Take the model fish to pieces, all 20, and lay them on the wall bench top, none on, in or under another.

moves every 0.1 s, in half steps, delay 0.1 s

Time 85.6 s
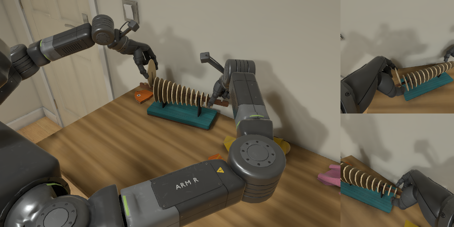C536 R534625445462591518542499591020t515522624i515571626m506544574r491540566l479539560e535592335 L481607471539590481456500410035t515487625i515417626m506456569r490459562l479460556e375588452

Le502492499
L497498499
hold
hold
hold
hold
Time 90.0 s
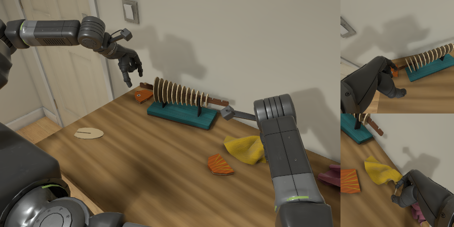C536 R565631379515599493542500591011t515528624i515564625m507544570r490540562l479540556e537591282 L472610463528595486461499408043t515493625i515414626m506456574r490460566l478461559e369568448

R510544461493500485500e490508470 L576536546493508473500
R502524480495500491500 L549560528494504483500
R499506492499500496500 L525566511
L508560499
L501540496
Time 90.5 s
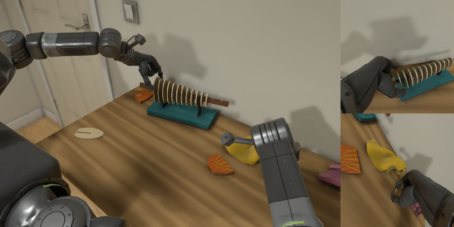C536 R567638374522597490542500591011t515528624i515564625m507544570r490540562l479540556e535593278 L485622469539590481457500410043t515493625i515414626m506456574r490460566l478461559e375579450

L499520496
hold
hold
hold
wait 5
R498518494497500491500 Lt500501500i500498500
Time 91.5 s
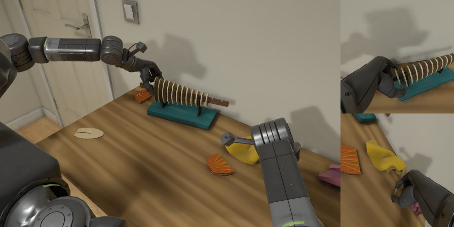C536 R567638374522597490542500591011t515528624i515564625m507544570r490540562l479540556e535593278 L485625469539590481457500410043t515493625i515414626m506456574r490460566l478461559e375580451

R497536491492500484500t499504499i500497499 L496498499t500498500i500501500m500500499r500500499l501500499
R491542492493500485500t500501500i500499500 Lt500499500i500500499m500500501r500500501l501500500
R489530499495500491500t500499500i500501500 Lt500494500i500506500m500500501
R488520502498500494500t501498500i500501500 L496496501t500490500i500510500m500500501r500500501
R491508503t500498500i500502500 L496494501t500497500i500503500m500500499r500500499
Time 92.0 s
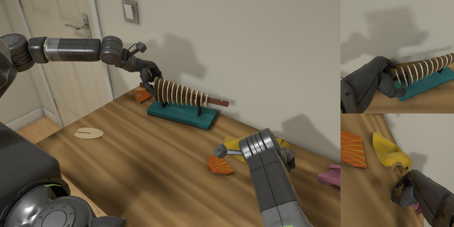C536 R567645373530594485542501591012t515528625i515565626m507544570r490540562l479540556e535594278 L485625469539590481457500410041t515492625i515415625m506456575r490460566l479461559e375580451

R492496501t500497500i500503500 L496482501t500501500i500501500r500500499
R494480502501500502500t500495500i500506500m500500501r500500501l500500501 L497468499t501499500i501503500
R488452508503500509500t500495500i500506500m500500502r500500502l500500502 L497450499m500500498r500500498l500500498
R477428520508500516500l500499502 L496436499t500497500i500504500m500500497r500500497e504468492
R468414542509500522500m500500502r500500502l500499502 L496428499t500499500m500500501r500500501l500500501
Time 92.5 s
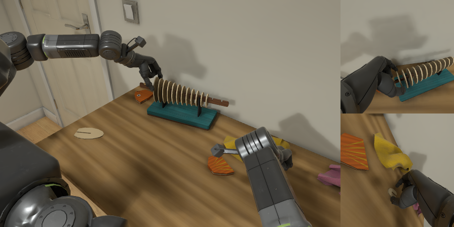C536 R565641374528595487542500591020t515522625i515571626m507544571r490540563l479540557e536593279 L485618469539590482457500410033t516487625i515422626m506456573r490460565l479461558e375576450

R461410561510500524500m500500502r500500502 L494430496r500500502
R458418577512500523500m500500503 L485446473502500506500t500497499i501504499m500500501r500500501l500500501
R457428586513500525500l501500501e512468576 L470464449506500513500t499498500i500501500m500500501r500500501l500500501
R456438590513500525500e509466577 L457484421508500518500t500498500i501503500r500499500
R455444593513500525500e505470585 L448500408511500522500t500498500i500499500
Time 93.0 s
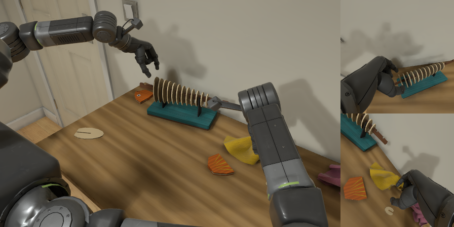C536 R555621393507600497542500591022t515521625i515573626m507543574r490540566l479539559e539586295 L481605462535592484457500410028t515484624i515425625m506457574r490460566l478461559e373568447

R452454598512500523500 L446514402510500524500i500499500
R451460600512500523500 L448522406510500524500e503464484
R452470604513500525500 L448530408511500526500r500501500
R452476604513502525500 L446536408511500526500
R452486604512502523500 L447540410511500526500
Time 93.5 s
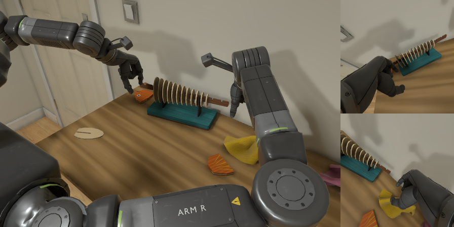C536 R543611419484599507542500591022t515521625i515573626m507544574r490540566l479539560e538583318 L467610439515599494457501410027t515483624i515424625m506457574r490460566l478461560e374559444

R452496602512500523500e480504585 L449544409511500526500e539474483
R454514597513500525500 L452548411511500526500e554474478
R459530585512500523500 L452554413508500525500e562482477
R471552558509502516500 L457560420508500525500e570488477
R483560531506502506500 L462558428509500522500
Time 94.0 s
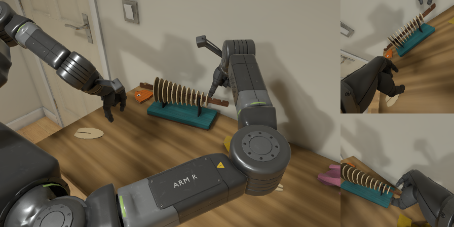C536 R531614444464592516542501591022t515521625i515573626m507544574r490540566l479539560e534587336 L453623417494600504457501410027t515482624i515424625m506457574r490460566l478461560e387554438

R490552509 L472550442509500520500
R494534500 L480540460507500515500
R497518499500500500500 L489524480503500509500
R497506499 L494508494
hold
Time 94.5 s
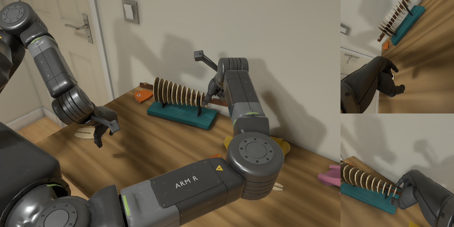C536 R530624446462591518542500591022t515521625i515573626m507544574r490540566l479539560e534592336 L447633407481598510457501410027t515482624i515424625m506457574r490460566l478461560e399554434

hold
hold
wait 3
Rt500503499i500497499
Rt500505499i500496499m500500498r500500498l500500498
Rt500505500i500495500m499500500r500500501l499500500
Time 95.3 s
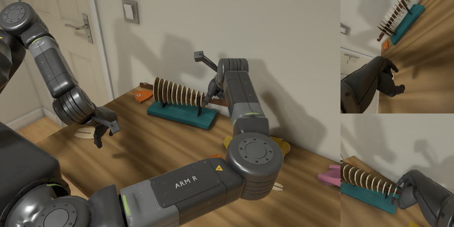C536 R530624446462591518542500591019t515523624i515571625m507544574r490540565l479539559e534592336 L447633407481598510457500410027t515482624i515424625m506457574r490460566l478461560e399554434

Rt500509501i500491501r500500501l500500501
Rt500501500i500498500m499500500r500500501l500500501
Ri500499500m500500501
R496498501t500503499i500495499m500500499r500500499l500500499
Ri500495499m500500498r500500498l500500498
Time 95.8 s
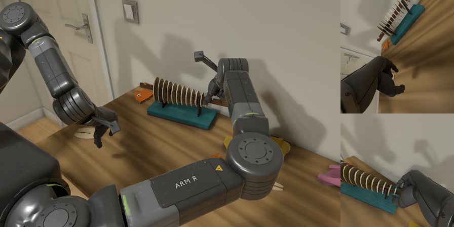C536 R530624446462591518542500591014t515526624i515567626m506543574r490540566l478539559e534592336 L447633407481598510457500410027t515482624i515424625m506457574r490460566l478461560e399554434

Rm500500497r500500497l501500497 L503484509498500494500t500506500i500494500
R497496499m500500497 L511456528494500487500t500511500i500489500
R497486499r500501498l500501498 L521436552491500480500
R496470499m500500498r500501498l500501499 L530430572487500475500
R496452501 L539436586487500475500e415514530
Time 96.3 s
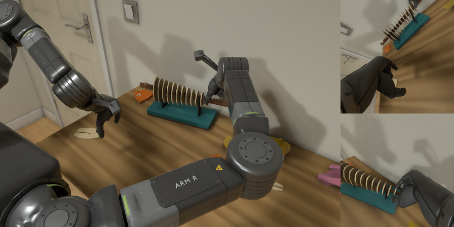C536 R530622447462591518542500591013t515527625i515565625m506543570r490541562l479540556e534591337 L453623416493600503457500410043t515493624i515414625m506457574r490460566l478461560e386554439

R498438501 L543444593489500474500e430520525
R484438489499500496500 L547452596489500472500e444528523
R458454468494500489500 L547462596489500472500e454532521
R432478447491500480500 L550468599489500472500
R415500435489500474500e506464468 L550474601489500472500
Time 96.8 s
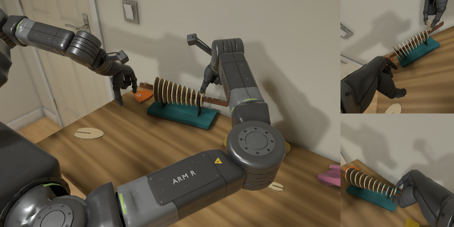C536 R524611443467593516543500591013t515527625i515565625m506544569r490541562l479540556e534585336 L465612438513599493457500410043t515493624i515413625m506457574r490460566l478461560e373559443

R408522427486500471500e503464472 L553482603489500472500
R408534427484500470500 L552492601491500473500
R410544431484498470500 L552510594491500473500
R411554435484498470500 L552532586490500476500e518550515
R417562439484500472500 L540552563492500484500e519548513
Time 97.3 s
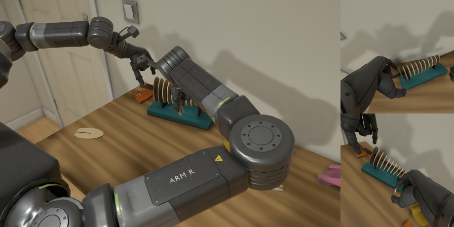C536 R500621424495600503542500591013t515527625i515565625m506544569r490541562l479540556e534576331 L481612465536592483457500410043t515493624i515413625m506457574r490460566l478461560e373572449

R422564444486500471500 L525564530497500491500e516540510
R436560452487500475500 L510562505e511530507
R450548464489500478500 L504544494
R469532477493500485500 L501526496
R484516489 L501510496
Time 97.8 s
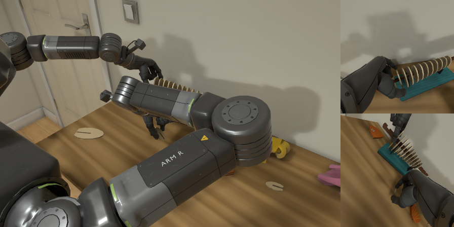C536 R486634413516599493543500591013t515527625i515565625m506544569r490541562l479540556e529574342 L485624469540590481456500410043t515493624i515413625m506457574r490460566l478461560e375579450

hold
hold
L499498498
hold
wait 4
R485522492494500487500
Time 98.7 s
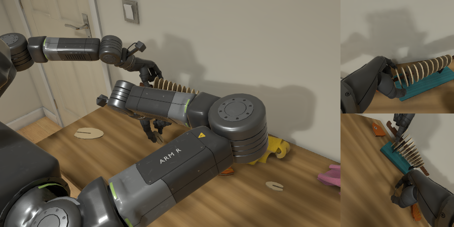C536 R486635413516598493542500591013t515527625i515565625m506544569r490541562l479540556e528575343 L485625469540590481457500410043t515493624i515413625m506457574r490460566l478461560e375579450

R470548487488500477500i500498500 Lt500498500
R466556492488500477500t500501500i500499500 L497498499500496500500t500495500i500504500m500500499r500499499l500500499
R475544500492500482500t500499500i500501500 L498498501500494500500t500497500i500502500m499500500r500499500
R486528502t500498500e475506533 L501498497t500495500i500507500m499500500
R494512500t500498500i500502500 L501498497502498499500t500496500m500500501r500500501l501500500
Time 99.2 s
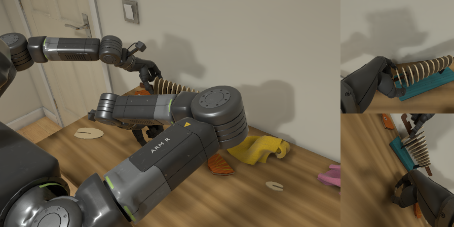C536 R481646411531594485542501591014t515526625i515566626m506544569r490541562l479540556e520577356 L484625469540590482459500409039t515490624i515416625m506457574r490459566l478461559e375579450

R497496499t500497500i500503500 Li500505500m501500500
R500482500501500502500t500495500i500506500m500500501r500500501l500500501 L499496496t500497500i500505500
R513454508506500511500t500495500i500506500m500500502r500500502l500500502 L499484496t500498500i500504500m500500499r500500499
R528430516509500522500l500499502 L499468498i500503500m500500497r500500497l500500498
R547414529514500529500m500500502r500500502l500499502 L501448497t500496500i500504500
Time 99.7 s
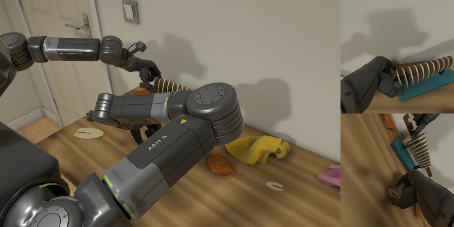C536 R482641413527595487543500590022t514521625i515573626m506543571r490541563l479540557e524575351 L484623469540590483459501409034t515488624i515421626m506457574r490459566l479461559e375578450

R562412541515500533500m500500502r500500502e547492419 L503432497m500500497r500500497l500500497
R574416551518500534500m500500502l500500501e541502425 L501426497m500500498
R580426556517500532500m500500502r500499501e530510444 L496430493501500502500
R585436558517500532500r500499501e524522458 L479446475503500509500
R588446562515500533500l501500501e518528473 L462466449508500518500
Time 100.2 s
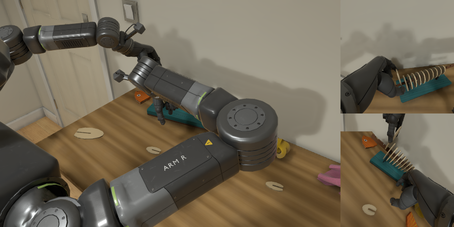C536 R498621426499600500542500591024t514519625i515574626m506543573r490541565l478539559e532575334 L484607468540590483459501409034t515487625i515421626m506456570r490460562l479461556e375571448

R591458565518500534500e511530490 L448496427511502526500
R592472567518500534500e506532504 L440524414513502532500
R588490568517500532500 L438546413513502534500
R579510567516500530500 L440558414516502535500e511478490
R552536550511502522500 L444568420516502535500e525476487
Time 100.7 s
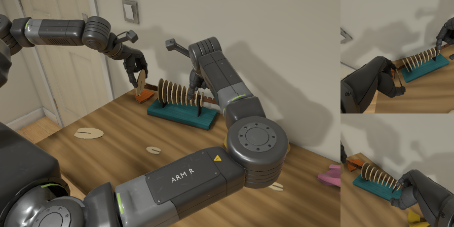C536 R521613443469594514542500591024t514519625i515574626m506543574r490540566l479539560e534584336 L469612450517598493458501409034t515487625i515421626m506456570r490460562l479461556e373563445

R524554528506502511500 L451570428513500534500
R501550510 L462560443511500526500
R497538503 L472546461509500520500
R494520500 L485524480
R496506499
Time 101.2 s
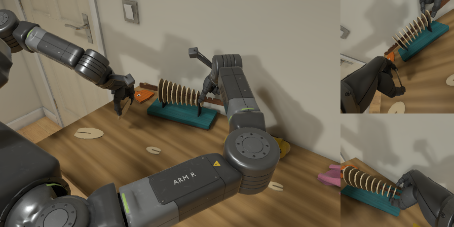C536 R526624449462591518543500591024t514519625i515574626m506543574r490540566l479539560e534591338 L459626436494600505458502409034t515487625i515421626m506456570r490460562l479461556e381561443

hold
hold
hold
hold
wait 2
L490528482505502515500
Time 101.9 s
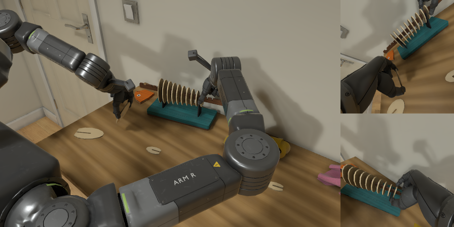C536 R526624449463591518543500590024t514519625i515574626m506543574r490540566l479539560e534591338 L458627436493600504458501409034t515487625i515421626m506456570r490460562l479461556e381561443

Rt501501500i500499500 L484558465511502528500
Rt501505499i500496499m500500499r500500499l500500499 L494578462515502533500
R499498498t501503500i500497500m500500501r499500500l499500500 L508574474514500529500t500497500i500503500m500500499r500499499e594520477
Rt500505500i500493500l499500500 L516562484508500518500t500499500i500501500m500500499r500500499
Rt500504500i500496500m500500501r500500501l500500501 L513542489t500501500i500499500m500500501r500501500
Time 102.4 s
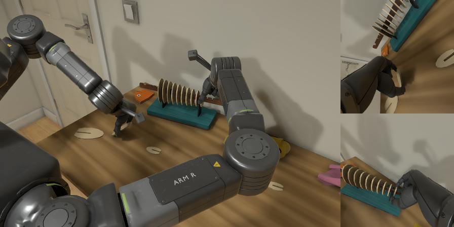C536 R526624449463591518543500590019t515523624i515571625m506543574r490540566l478539560e533591338 L458643430471595514457500410033t515487625i515421626m506456569r490459562l479461556e400565439

Rt500504500i500495500l501500500 L508528493t500502500i500498500m500500501r500500501
R496492499t500504500i500495500 L503512497t500504500i500495500r500500501l500500501
R497478497t500502499i500497499m500500499r500500499 L501496497t500504500i500494500m500500502r500500502l500500502
R497462497t500502499i500497499m500500498r500500498l500500498 L500480500499500498500m500500503
R497442499t500505499i500495499m500500497r500500497l500500497 L501454510496500489500m500500503r500500502l500500502
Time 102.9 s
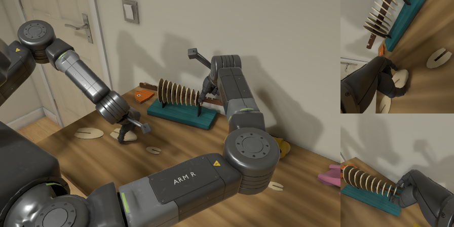C536 R526621448463591518543500590015t515525624i515567625m506543574r490540565l479539559e533589338 L460646429471595514456500410040t515491625i515415626m506457572r490460564l479461558e403567439

R496430495m500500497r500500497 L505430522490500476500m500500502r500500502
R491438472496504495500m500500497l500501498 L514410537485500467500e418472519
R486462444490508489500e511462458 L522406547484500465500l500500501
R482488415485514482500r500501499 L532408559484500463500
R480506401482518478500 L539416567484500463500
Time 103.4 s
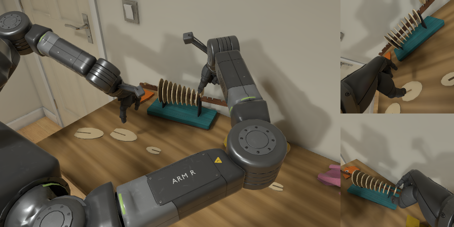C536 R524610438470594515548501588014t515526624i515567626m506543570r490540562l478540556e535581331 L466626438497600502457501410041t515492625i515415626m506457574r490460566l478461559e384562443

R478524396480518477500 L543428574484500463500
R481532397478518478500 L547436579484500463500
R480538401478518478500e506486456 L551450584484500463500e481526513
R480544401479520475500e503488465 L555468585484500463500
R479550406479520475500e502490474 L555502577485500467500
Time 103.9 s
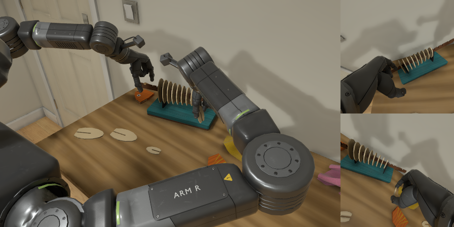C536 R520619412492600501563504578014t515526624i515567626m506543570r490541562l478540556e537577317 L481611458527595487457500410041t515492625i515415626m506457574r490460566l478461559e377568447

R481556410478518478500 L549534564489500472500
R482562415478518478500 L532556540494500483500
R483562423480518479500 L516562516
R484554440483514480500 L504552499
R487542462487510485500 L501536496
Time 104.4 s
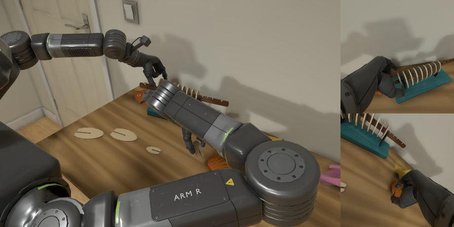C536 R516634391509598485575503566014t515526624i515567626m506543570r490541562l478540556e538578316 L489623467539590481456500410041t515492625i515415626m506457574r490460566l478461559e379579450

R492524482491506492500 L499518498
hold
hold
hold
hold
hold
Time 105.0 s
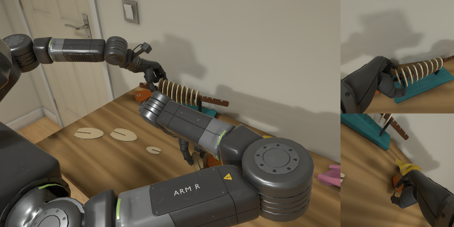C536 R516637389512597481577503564014t515526624i515567626m506543570r490541562l478540556e538579318 L489625467539590482457501410041t515492625i515415626m506457574r490460566l478461559e379580450

hold
R498500501
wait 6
R494520494492508490500
R491540490486514484500t500503499i501496499 Lt500498500i500501500
R487546498486512484500t500501500i500499500e487508563 Li500502500
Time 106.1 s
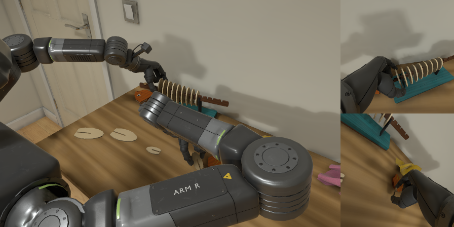C536 R515640388515596477579502561014t515526624i515567626m506543570r490541562l478540556e537580324 L489625467539590482457501410041t515492625i515415626m506457574r490460566l478461559e379580450

R488534508492508490500t500499500i500501500e487508551 Lt500497500m500500498r500500498l501500498
R492520507t500499500i500502500e488504533 L497498499t500497500i500503500m500500501r499500500l501500500
R495510504499502498500t500498500i500502500e495504516 Lt500492500i500508500m500500501
R498496501t500497500i500503500 Lt500499500i500501500m500500501r500500501l500500501
R498482501t500494500i500506500m500500501r500500501l500500501 L497494499t500497500i500503500m500500498r500500499l500500499
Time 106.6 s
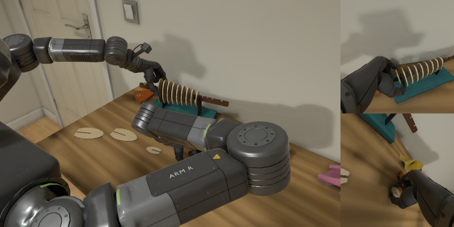C536 R514647389520594471582500557017t515524624i515568626m506543570r490541562l478540556e535581331 L489625467539590482457501410033t515486625i515420626m506457574r490460566l479461559e379580450

R501458510507494508500i500507500m500500502r500500502l500500502 L497484499t500499500i500503500m500500499r501500500l500501500
R506436523514486516500 L497470499t500497499i500505499m500500498r500500498l500500499
R509420541518482522500i500502500m500500503r500500502 L499450498i500505499m500500498r500499498l500500498e503478495
R513418557520480523500m500500503r500500502l500500501 L499434498t501496499i501505499m500500497e506466492
R513424571521480525500 L499430498r500499498
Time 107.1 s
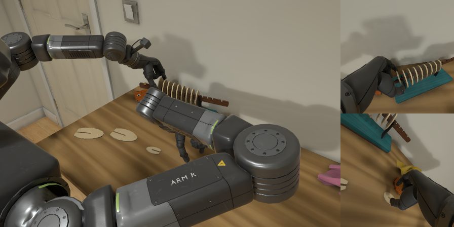C536 R515634396511598482576504565026t515518624i515575626m506543573r490541564l478540558e536577323 L489618467539590482457501410030t515485624i515424625m506457572r490460564l478461558e379576449

R514430580521480527500l500499501e501492489 L495434497l501499499
R514438586521480527500 L483450480503500508500t500498500i500502500m500500499
R515444590523480524500 L470474459508500518500t500498500i500502500r500500499
R516456592523480524500l501500501 L458510444513500527500t500500501i500499501m500500504r500501504l500501503
R517462596523480524500 L453538440515500533500i500497501m500500505r500501503
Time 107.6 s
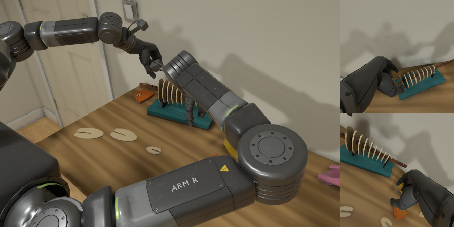C536 R518618418490600500562506578026t515518624i515575626m506543574r490541566l478539559e536577325 L484607462532594485457501410024t515481624i516428625m506457569r490459562l479460556e378568447

R516474600523480524500 L453560442516500537500
R513484603523480524500e488526554 L459570446516500537500r500500501l500500501e529486492
R512502599523480524500e485534556 L467578452516500537500e540492487
R508520588523482524500e486544553 L474578458516500535500t500499500e551498487
R502542558514488516500 L481568468514500531500e555504488
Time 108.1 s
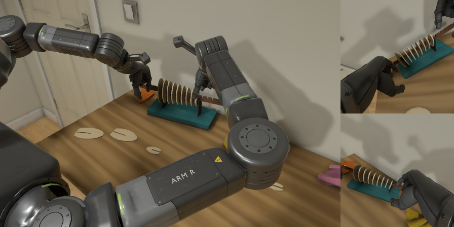C536 R522613444468593515546502589026t515518624i515575626m506543574r490541566l479539560e533585338 L473624450502600500457501410026t515482625i516425626m506457574r490460566l479461559e386565444

R497554530 L489552478510500524500e547504489
R493548511 L494528487507500515500e531502492
R494534502502500499500 L496508493e514504498
R496516499
R496508499 L497500499
